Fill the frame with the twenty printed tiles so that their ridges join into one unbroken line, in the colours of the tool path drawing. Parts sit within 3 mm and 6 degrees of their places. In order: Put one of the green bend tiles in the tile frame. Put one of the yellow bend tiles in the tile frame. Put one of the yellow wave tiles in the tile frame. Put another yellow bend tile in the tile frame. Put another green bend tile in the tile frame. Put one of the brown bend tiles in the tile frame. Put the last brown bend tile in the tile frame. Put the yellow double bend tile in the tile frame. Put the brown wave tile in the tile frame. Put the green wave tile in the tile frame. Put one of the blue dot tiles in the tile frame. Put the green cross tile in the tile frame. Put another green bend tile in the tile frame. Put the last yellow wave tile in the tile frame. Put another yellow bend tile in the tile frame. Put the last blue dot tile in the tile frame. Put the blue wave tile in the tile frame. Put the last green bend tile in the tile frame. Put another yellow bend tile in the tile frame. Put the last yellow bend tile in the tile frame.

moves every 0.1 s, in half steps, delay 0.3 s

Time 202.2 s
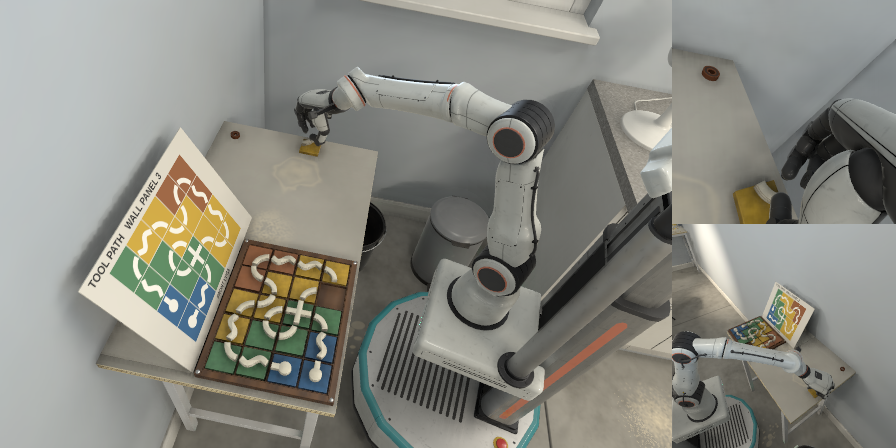C550 R508725514496600504445494583006t525547654i525587656m509562605r486557594l469555584e607633421

hold
R499510498
R499518498501500502500
R502524499
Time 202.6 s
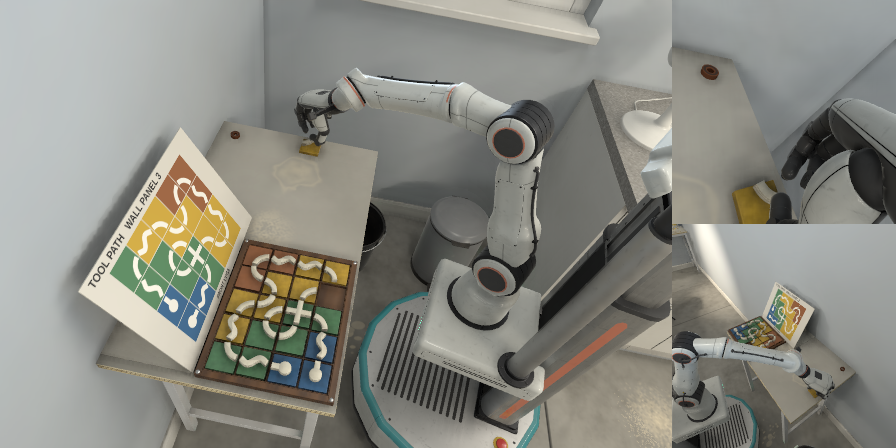C550 R508725514496600505445494583006t525547654i525587656m509562605r486557594l469555584e607633421

R502522499
R502518499
R502512499t500502500i500497500
R502506499t500505500i500495500
